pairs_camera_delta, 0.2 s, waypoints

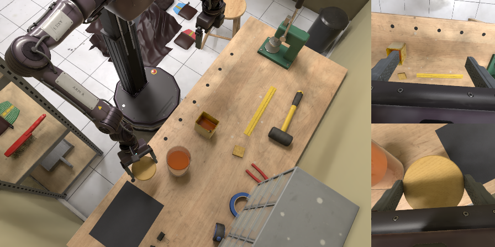R -170 179 1030, 27 71 65, -82 52 -23, 99. L 81 -330 945, -4 35 94, 58 -75 31, 110. Camera 1157, 3 -36 -93

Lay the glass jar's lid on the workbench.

R: position x=-1 y=+7 z=+19 rotation rx=+0.1 ry=-0.1 rz=-0.4 grip=-11 | L: position x=-1 y=+7 z=+19 rotation rx=-0.1 ry=+0.0 rz=+0.0
